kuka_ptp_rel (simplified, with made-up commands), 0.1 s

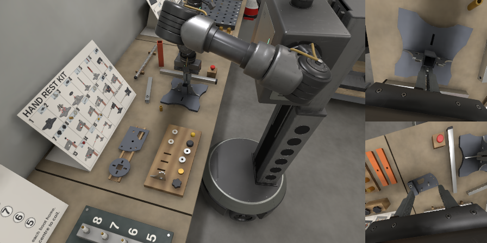R joints 123 48 -111 137 -77 18 -172, 389 -300 190, 0 0 -100, 19 98 1, 60. L joints 104 -14 -114 100 -61 9 -80, 398 -68 56, 0 0 -100, 97 -24 0, 5. Torso joints 705. Base. Camera 351 769 771, 5 -64 -77, -100 -9 1

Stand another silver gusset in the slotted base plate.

L: PTP_REL {A1 -0.15, A2 0.04, A3 -0.13, A4 0.01, A5 0.07, A6 -0.15, A7 -0.06}
L: GRIP(0.0)
